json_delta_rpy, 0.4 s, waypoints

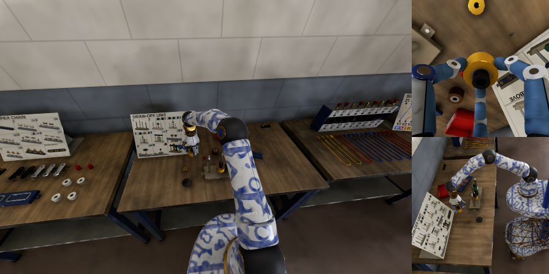R 603 184 965, 0 0 -100, 95 32 0, 44, tips 0 -30 146, 26 15 146, -26 15 146. Base. Camera 23 145 1622, 73 -6 -68, -8 -100 0

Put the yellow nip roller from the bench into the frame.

{"arm": {"position": {"x": -48.1, "y": -80.4, "z": 128.8}, "rotation": {"roll": 0.1, "pitch": 0.1, "yaw": 1.5}, "grip": 0.20, "thumb": {"thumb_x": 0.0, "thumb_y": 8.3, "thumb_z": -2.6}, "index": {"index_x": -10.3, "index_y": -6.0, "index_z": -3.7}, "middle": {"middle_x": 9.7, "middle_y": -5.9, "middle_z": -3.7}}, "base": {"forward": 0.1, "left": 0.0, "turn_left": 0.0}}
